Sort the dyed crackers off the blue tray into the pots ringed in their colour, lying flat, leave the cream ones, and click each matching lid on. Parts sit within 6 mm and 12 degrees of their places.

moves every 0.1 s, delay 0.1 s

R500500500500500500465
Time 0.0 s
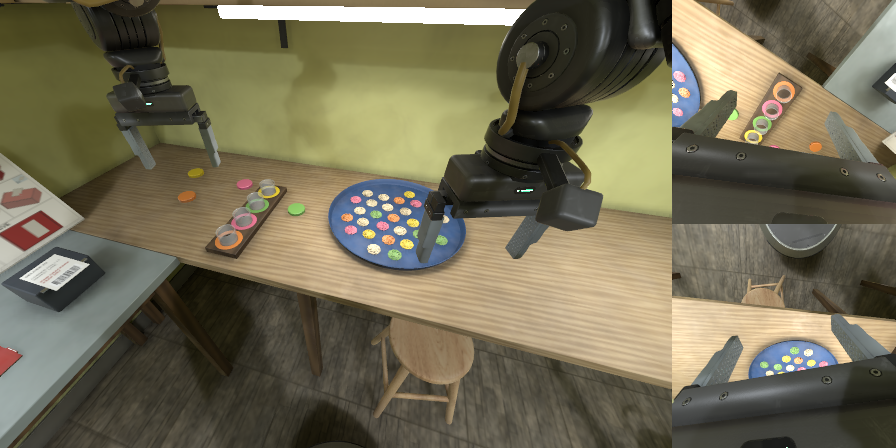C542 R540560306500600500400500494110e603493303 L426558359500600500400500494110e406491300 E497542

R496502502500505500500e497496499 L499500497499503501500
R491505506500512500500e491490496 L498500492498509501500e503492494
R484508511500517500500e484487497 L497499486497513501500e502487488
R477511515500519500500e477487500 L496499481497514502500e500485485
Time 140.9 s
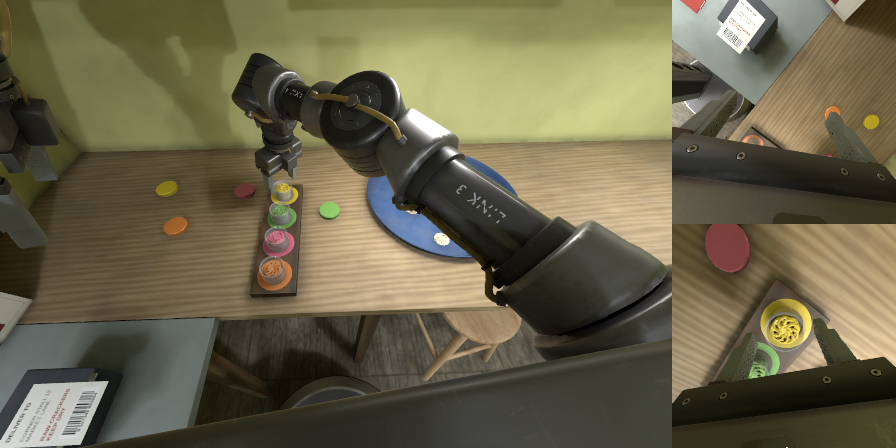C551 R460618383486599511563500578074e508542326 L409555304474596485450500587110e392470263 E491552

hold
R503497499500501499500e506492503
R508491497499502498500e509487505
R519489493497504497500e519483510
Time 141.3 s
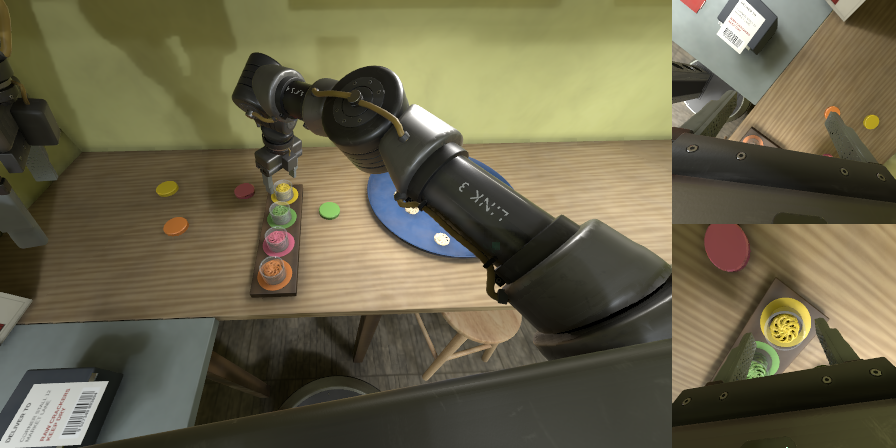C551 R461617383488599511564500577074e509541327 L409555304475596485450500587110e393470263 E491552

R531493489496505497500e538481519
R540497486496505497500
R543499485497505497500
R543504484497504496500e545487514
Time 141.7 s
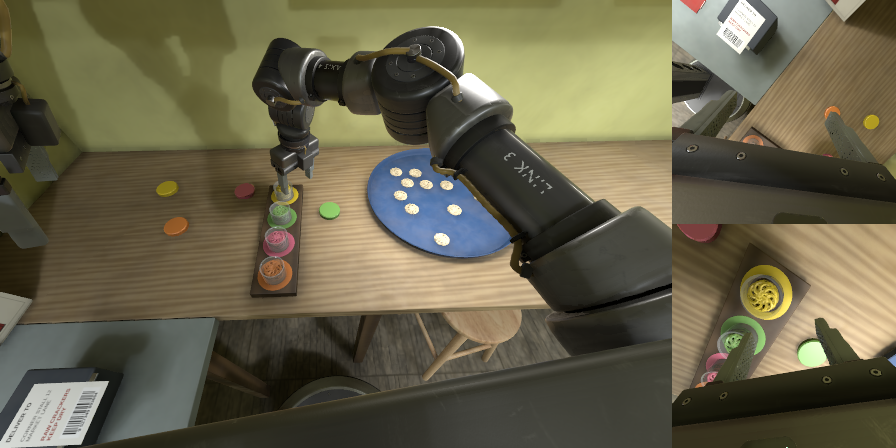C551 R472614379492599507568500573074e523534334 L409555304475596485450500587110e393470264 E491552

R543511484496505496500
R536518486495505496500
R526524490495505497500
R516524494497503497500
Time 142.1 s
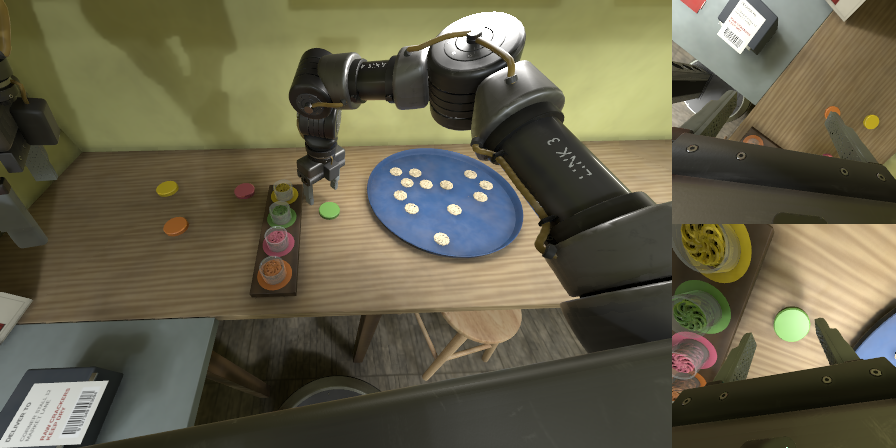C551 R490620372498600502574500568074e540532339 L409554304474596485450500587110e392470264 E491552

R507519498
R502512499
hold
hold
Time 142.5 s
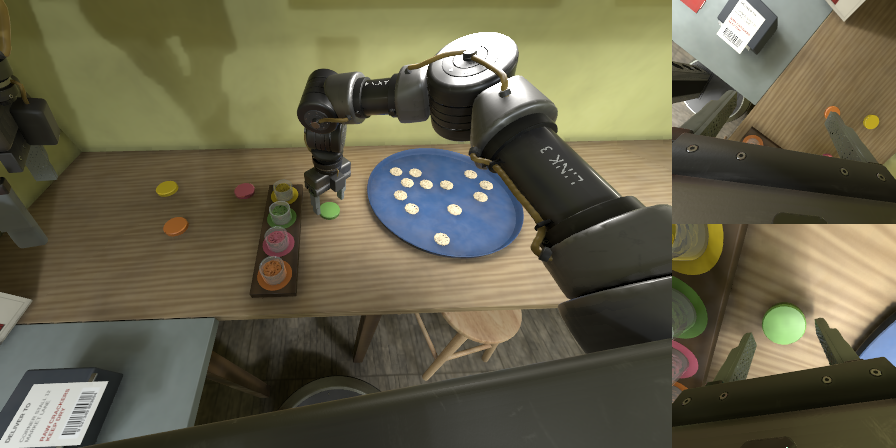C551 R493627371500600500575500566074e542537340 L409555304475596485450500587110e393470263 E491552

R500500500
hold
R500504500
R500510499
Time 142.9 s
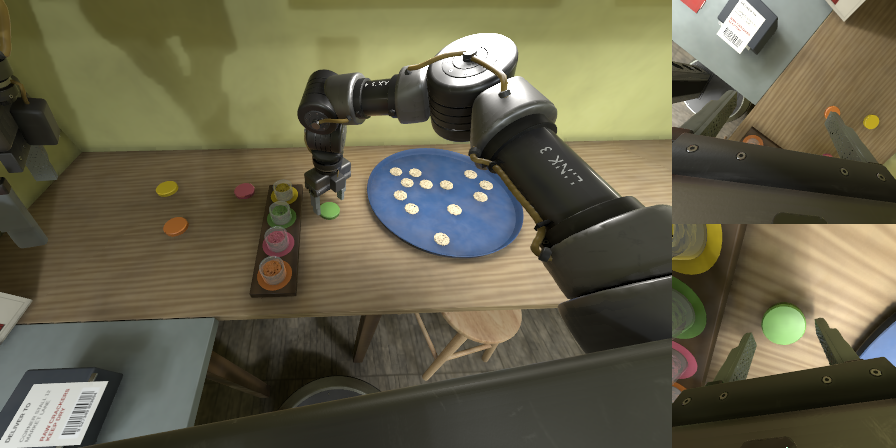C551 R493627371500600500575500566074e542537340 L409555304474595485450500587110e392470263 E491552

R500514499
R500513500
R500510500
R500505500500501500500
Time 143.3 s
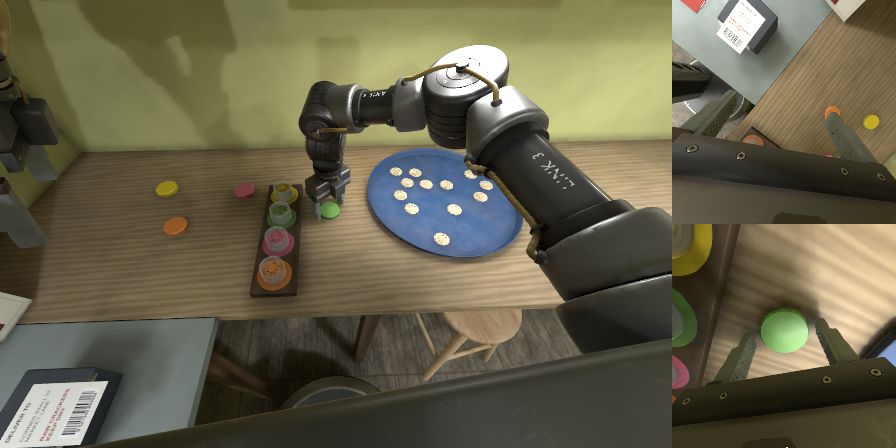C551 R493632371500600500575500566074e541540340 L409555304474595485450500587110e392470263 E491552

hold
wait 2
R501499500500500500479
hold
R500500500
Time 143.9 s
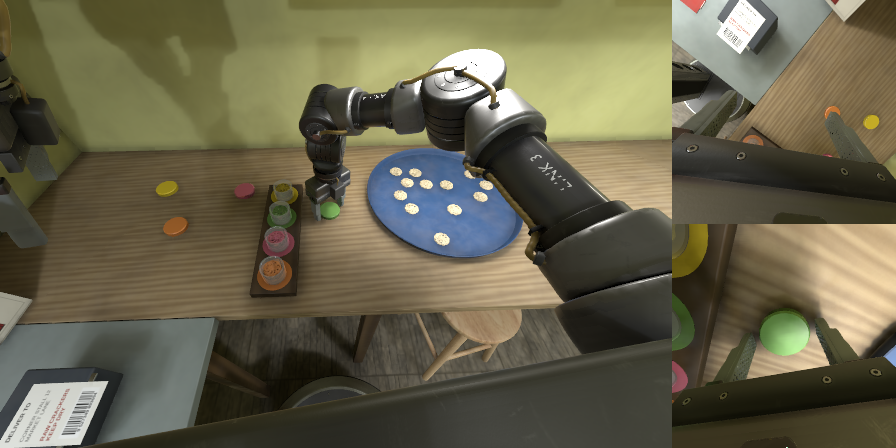C551 R493633371500600500576500566074e541541340 L409555304474596485450500587110e392470263 E491552

hold
hold
hold
hold
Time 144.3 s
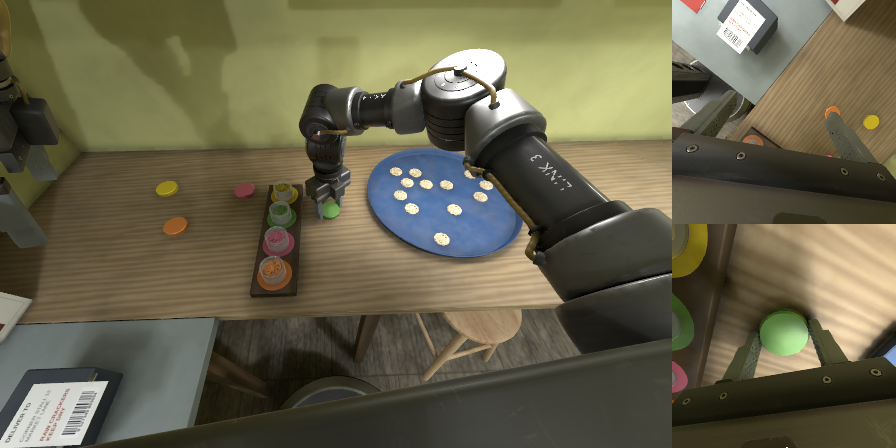C551 R493633371500600500576500566059e541541340 L409555304474596485450500587110e392470263 E491552

hold
R500494499
R499484499
R496473499499500501500
R490464497498500502500e495472495
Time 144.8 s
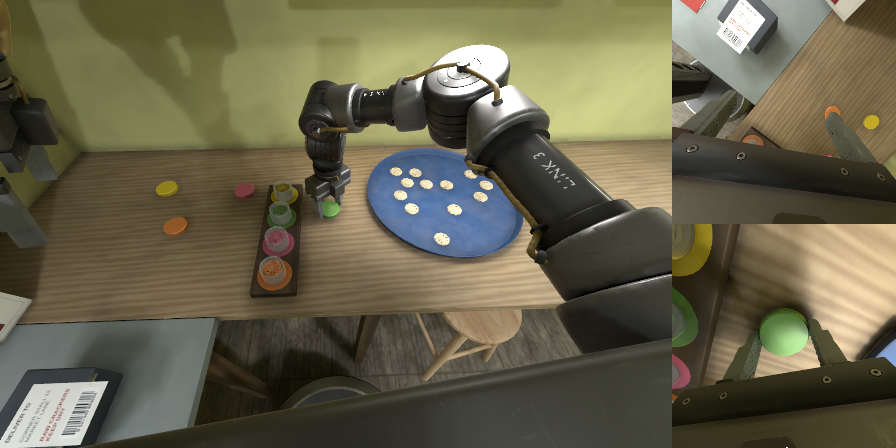C551 R493630371500600500576500566059e542539340 L409555304474595485450500587110e392470263 E491552

R480463494498500502500e487471492
R469471490498499502500e477482491
R461483488497500502500e470494490
R456493488497500502500e465501488
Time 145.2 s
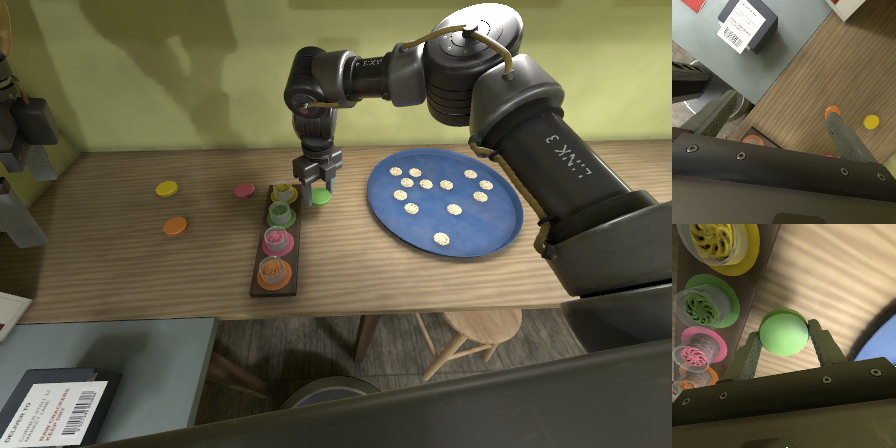C551 R485616368497600498575504566059e536530338 L409554304474595485450500587110e392470264 E491552

R457499488498500503500
R461502489498500503500
R470504491498500503500
R481508494498500503500
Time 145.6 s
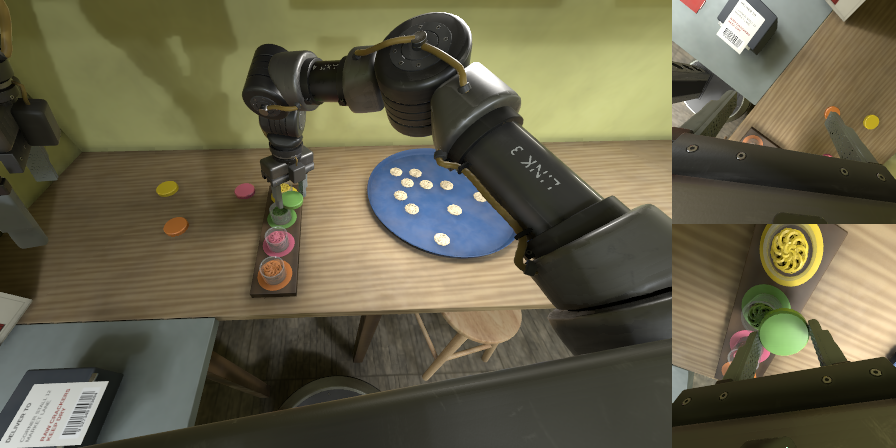C551 R467615363493600494575509565059e522531332 L409555304474595485450500587110e393470263 E491552

R491508498
hold
hold
hold
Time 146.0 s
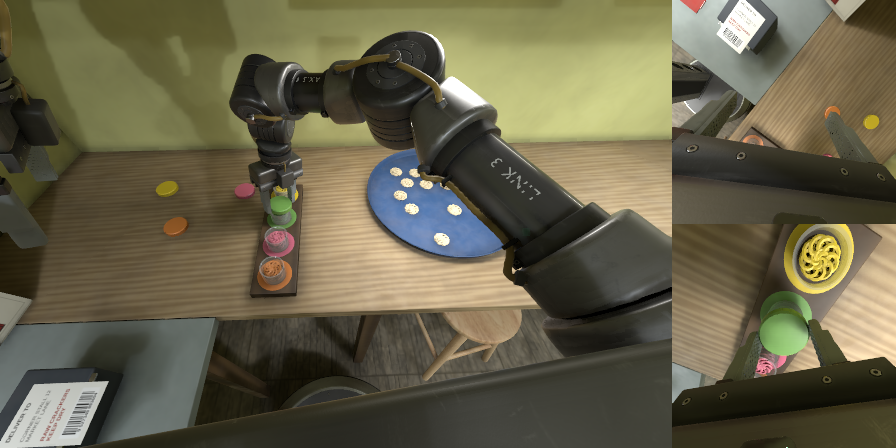C551 R462617362491599492575512565059e517534331 L409555304474595485450500587110e392470263 E491552

hold
R500503499
R500506499
R500505499
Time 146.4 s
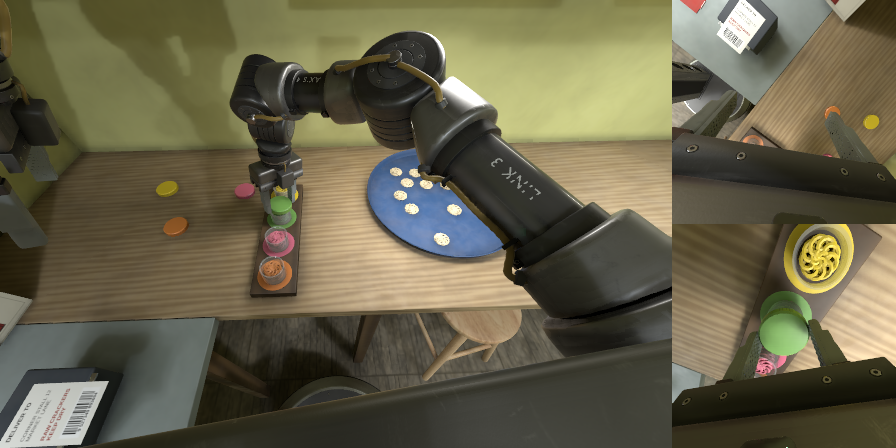C551 R462618362491599492575512565059e518534331 L409555304474596485450500587110e392470264 E491552

R499502499
R498501499
R498501498
hold
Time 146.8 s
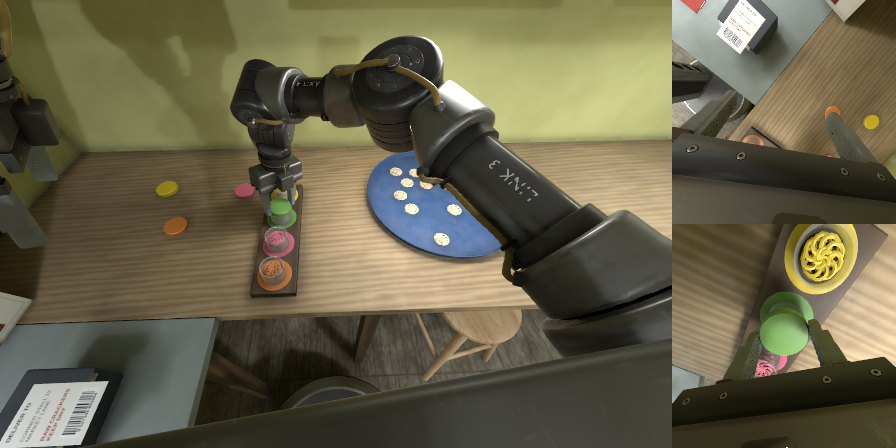C551 R462619362491599492575512565059e517535331 L409555304474596485450500587110e392470263 E491552

R499500498
R499501498502499498500
R499501499504499495500
R500502499505500494500
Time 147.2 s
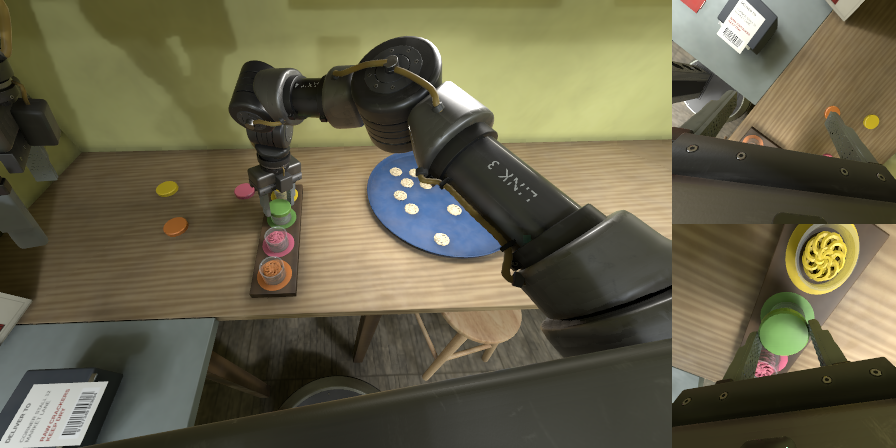C551 R461619361492599494575510565059e516535330 L409555304474595485450500587110e392470263 E491552

R500503499505500494500
R500505500
R500506500
R500507499
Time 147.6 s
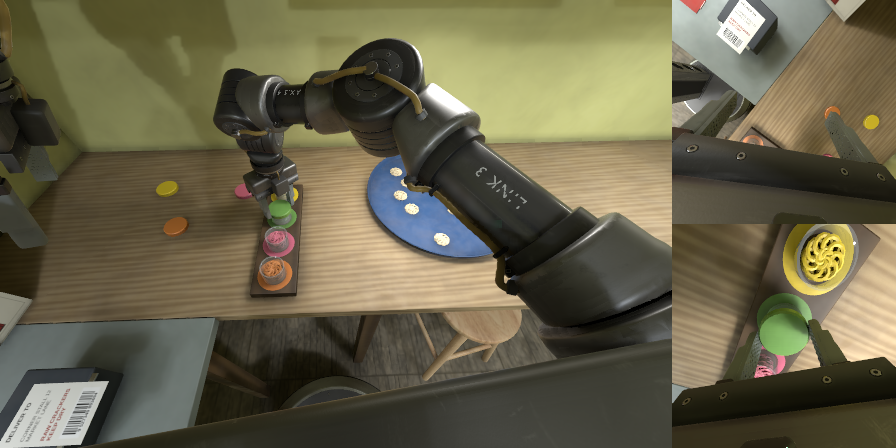C551 R461620362500600500575500566059e512535328 L409555304474596485450500587110e393470264 E491552

R500508499
R500508499
R500507499
R500505499
R500503499
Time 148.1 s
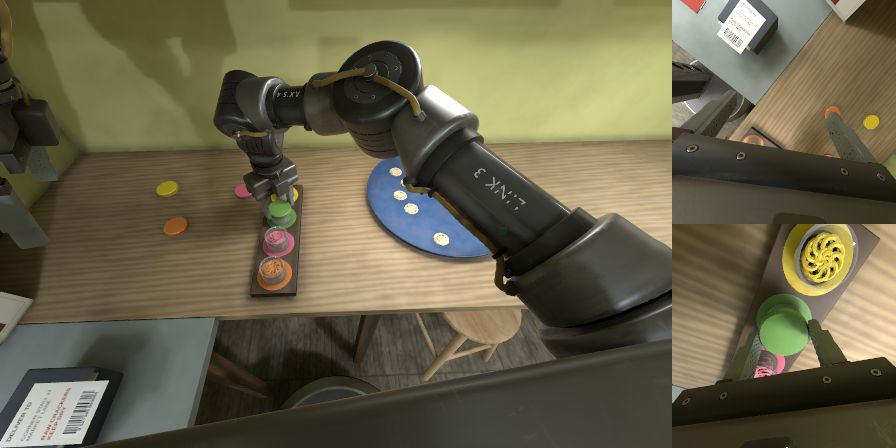C551 R461621362499600500575500566059e511536328 L409555304474596485450500587110e392470264 E491552

hold
hold
hold
R500500500500500500500
hold
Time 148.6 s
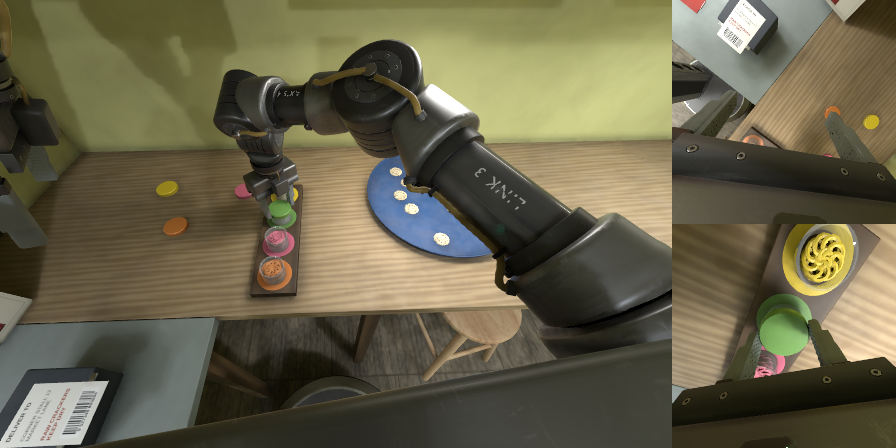C551 R461621362500600500575500566059e512535328 L409555304474596485450500587110e392470264 E491552

hold
hold
R500500500500500500519 L500500500500500500464
L500500500
hold
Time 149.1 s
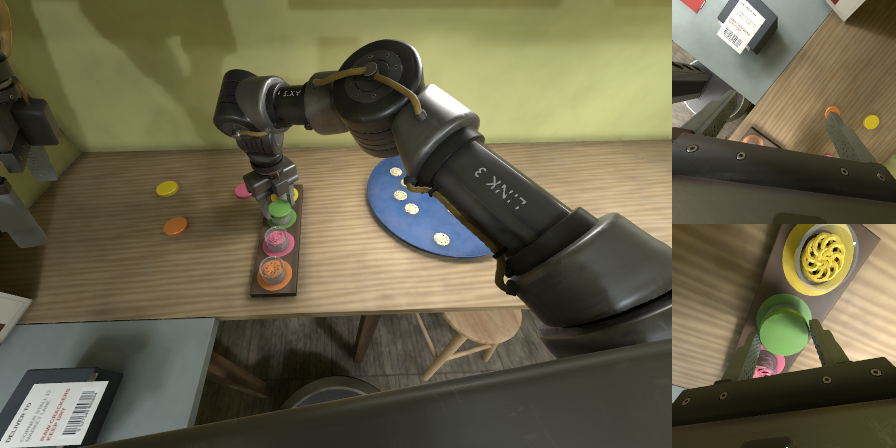C551 R461621362500600500575500566068e512535328 L409555304474596485450500587101e392470263 E491552

hold
hold
hold
R501496500 L499503502500501499500
R501487499 L497510509501503498500
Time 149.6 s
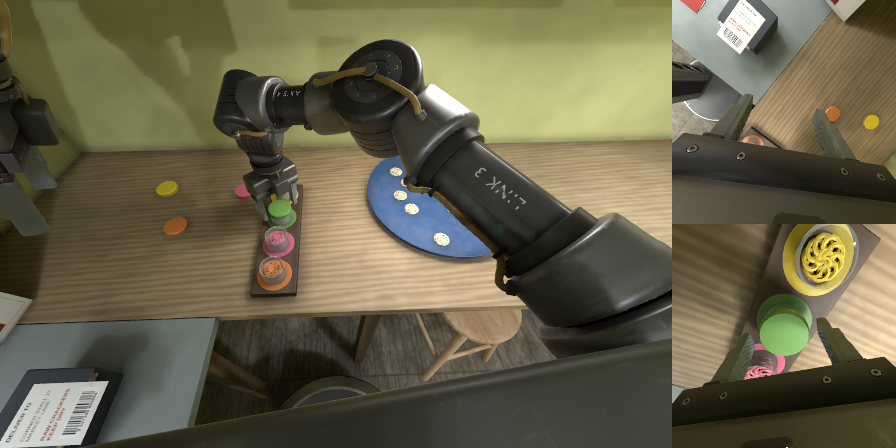C551 R461621362500600500575500566078e512535328 L409555304474595485450500587074e392470263 E491552

R508480497 L494518517502506497500
R523476494e531472511 L491527525503507496500
R538479490e547469516 L490533530503507496500
R549485487 L490536533502506496500
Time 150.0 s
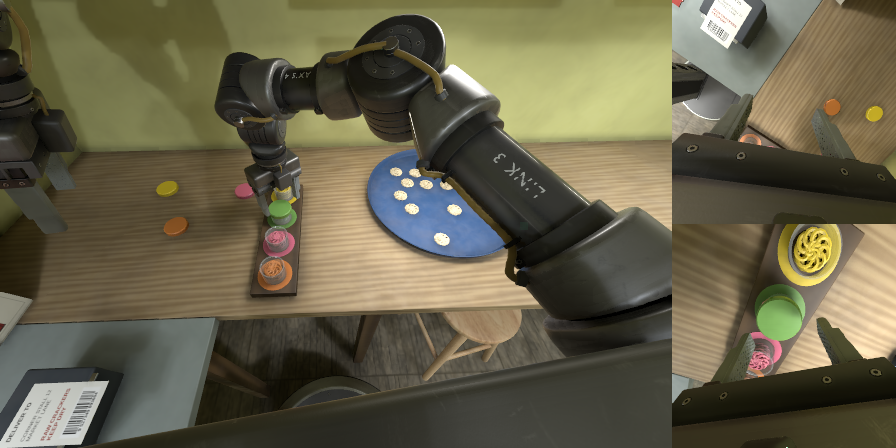C551 R466614360500600501575500566078e518528330 L407562310478597489456500590074e389475268 E491552

R553492486499500500500 L490537534502506496500
R555495486 L488538535502507496500
R554496485 L487538535502507496500e486533526
R553496485e554489503 L487538534503507496500e487534525
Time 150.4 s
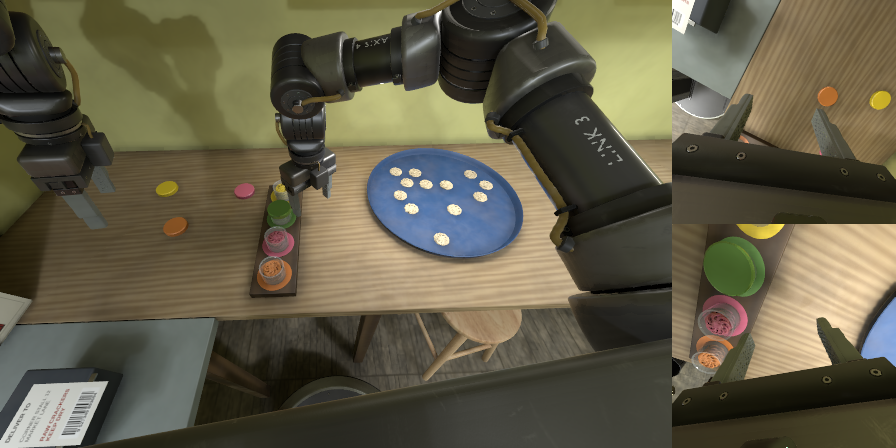C551 R486609355499600501575500566078e543521337 L402577324483598493465501594074e383485279 E491552

R555496486e552483498 L488538534503507496500e486538524
R555496485e551485495 L489537534502506496500e489538523
R555496485e553490493 L488539534502506495500e490541522
R554496486 L489540533502507496500e493539520
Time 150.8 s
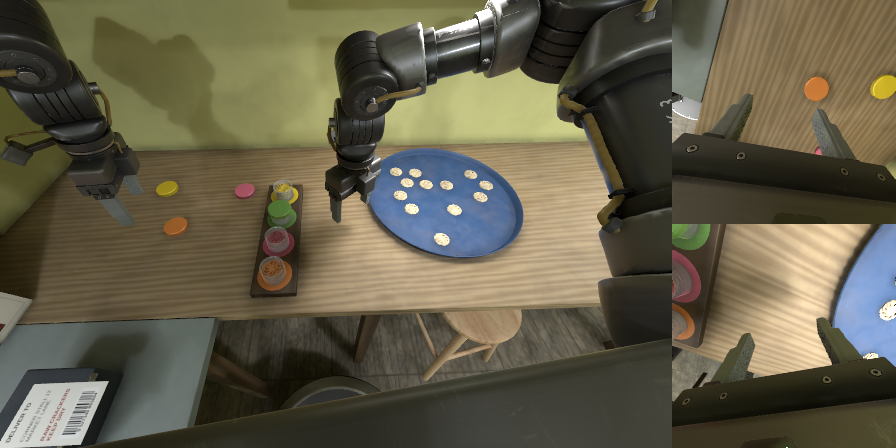C551 R509607349499600501575500566078e566515337 L397593339488599496474501597074e379501290 E491552

R554496486 L489541530502507496500e494541519
R554496485 L491543528502507496500e496542518
R554496485 L492543524502507495500e497542516
R554496485 L494540518501507495500e497537511
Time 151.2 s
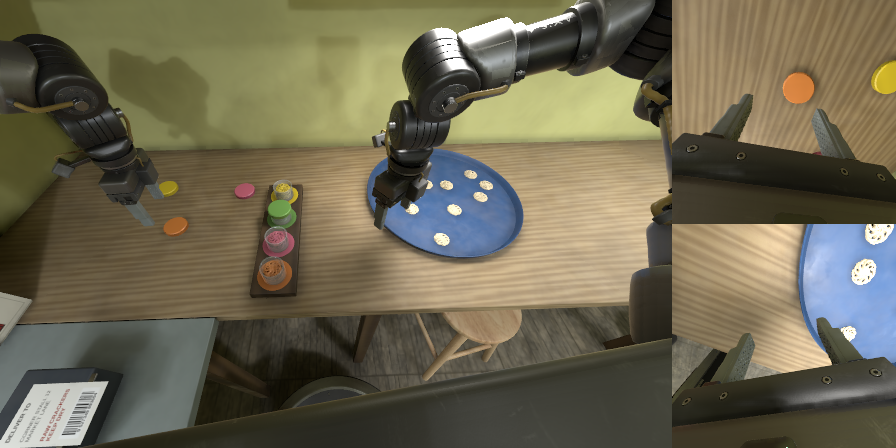C551 R532605342499600500575500566078e588513332 L392611351495600498484501599074e376518299 E491552

R555496485 L496534511501505496500e496533507
R554496485 L499524506e496527504
R551496486 L499515503e497515501
R546496487 L500507501
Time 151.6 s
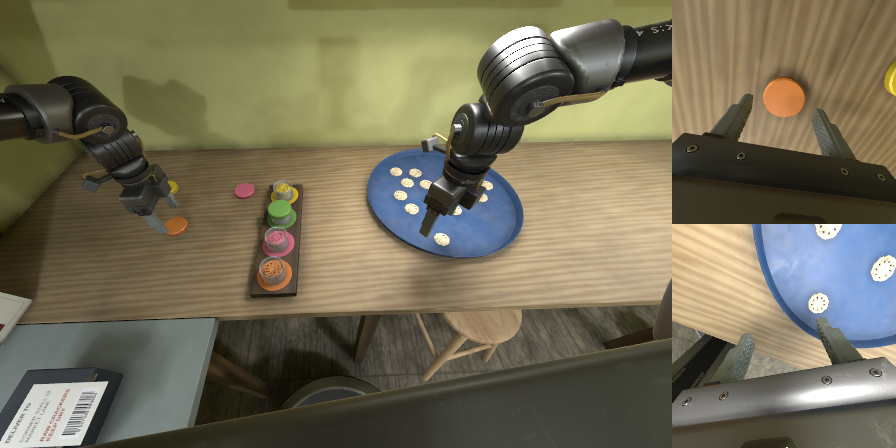C551 R554604336499600500575500566078e610514321 L390625357500600499491501600074e375532302 E491552

R538497490
R527498493
R515499496
R506499498
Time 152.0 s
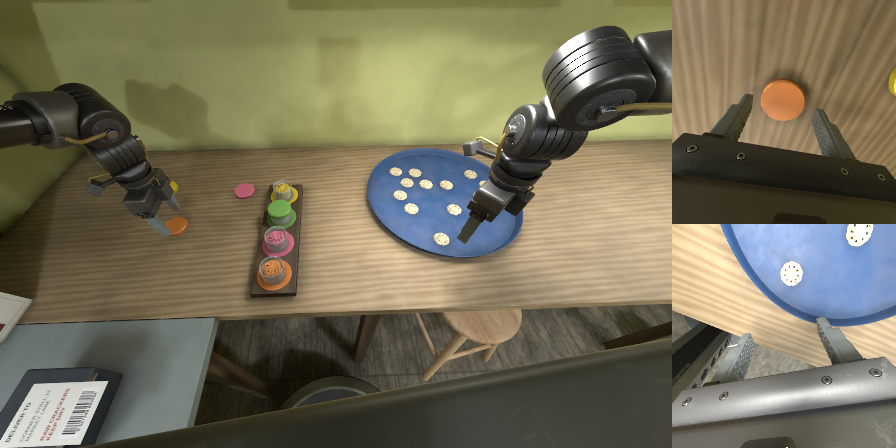C551 R570602332499600500575501566078e624517311 L390627357500600500491500600074e375533303 E491552

hold
R500500500
hold
L500502500
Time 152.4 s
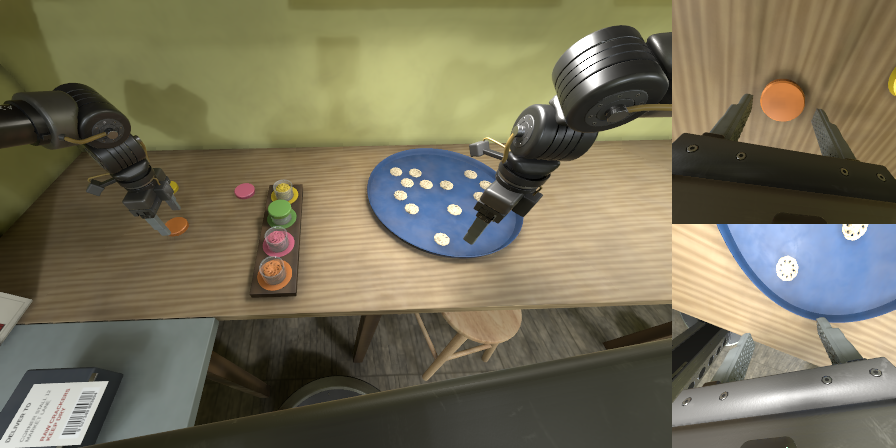C551 R572602332500600500575500566078e626517309 L390627357500600500491500600074e375533303 E491552

L501508499
L501513499
L501514499
L500511499
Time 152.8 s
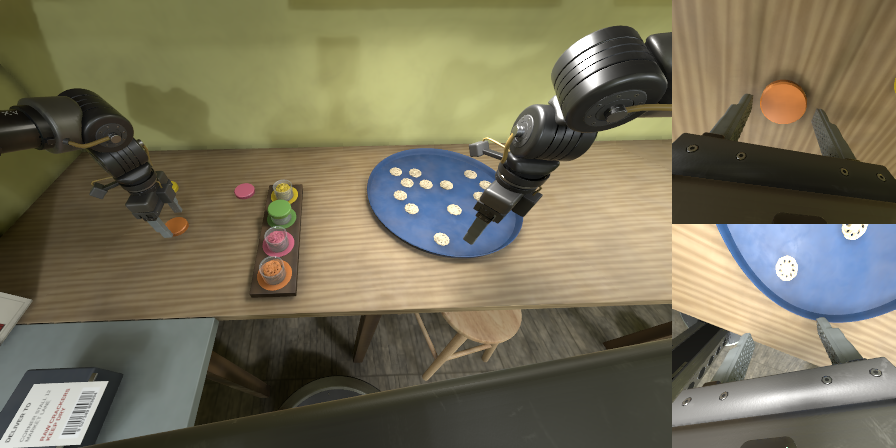C551 R572602332500600500575500566078e626517309 L390629357500600500491500600074e375535303 E491552

hold
L500501500
hold
hold
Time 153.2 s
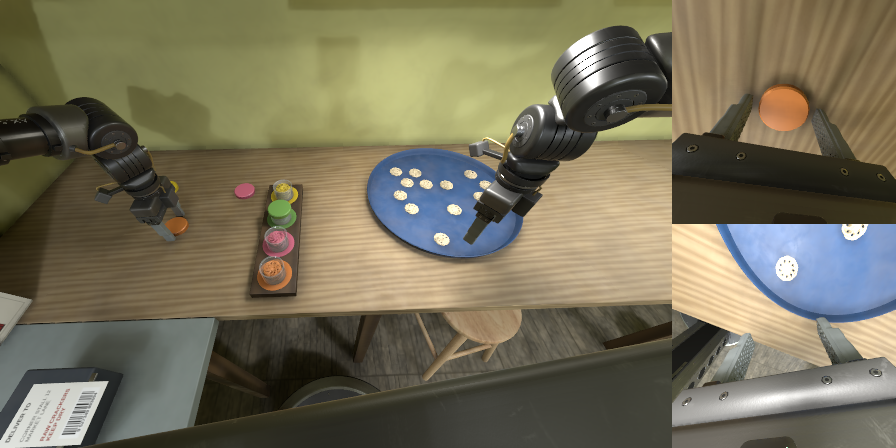C551 R572602332500600500575500566078e626517309 L390633357500600500491500600074e375537303 E491552

L500501500500501500479
hold
hold
hold
hold
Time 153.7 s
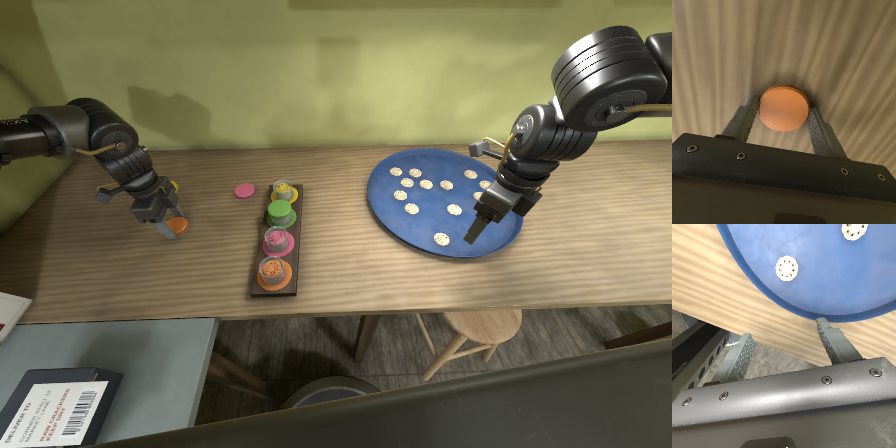C551 R572602332500600500575500566078e626517309 L390633357500600500492500600058e376537303 E491552

hold
L501495499
L502485499
L505474497
L514464493499500500500
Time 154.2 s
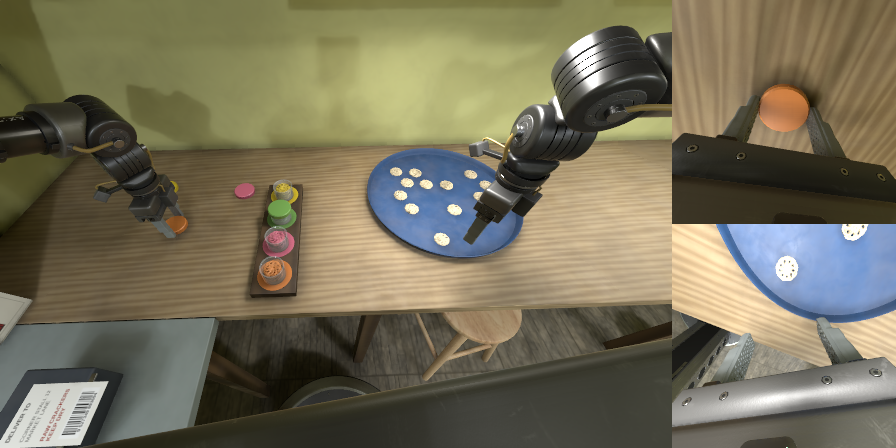C551 R572602332500600500575500566078e626517309 L391630357500600500492500600058e375535303 E491552

L524463487498500500500
L534469482
L541479479498500499500
L545489477497500499500e510489504
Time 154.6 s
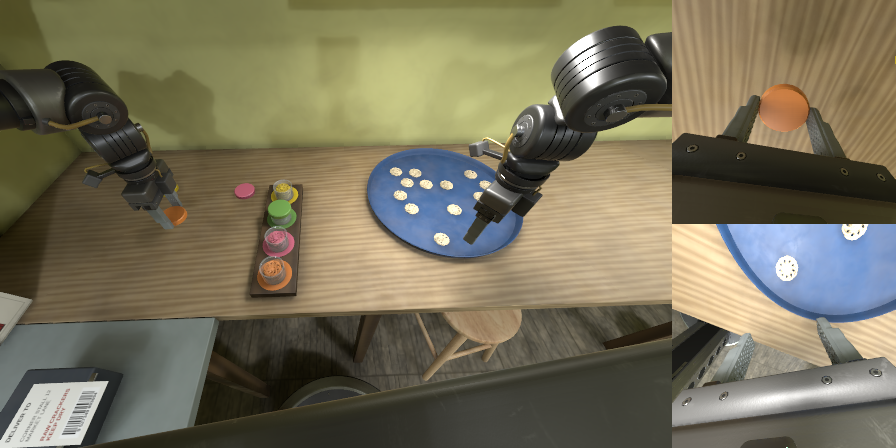C551 R572602332500600500575500566078e626517309 L400616352500600499491501600058e375527301 E491552

L546496477e516485507
L546498477497500500500e518488509
L547499476e518493510
L546501475498500499500e519497511
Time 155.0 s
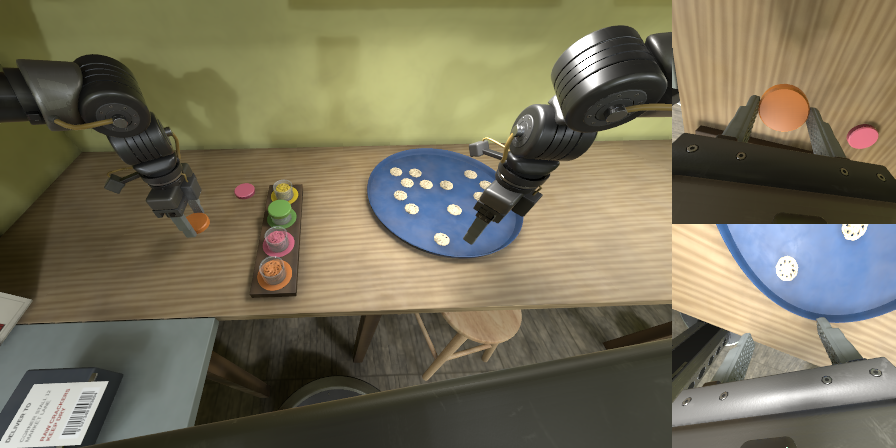C551 R572602332500600500575500566078e626517309 L419613343500600496491504600058e381522303 E491552

L546500476498500499500
L547500476497500499500
L547500476
L547500476498500499500
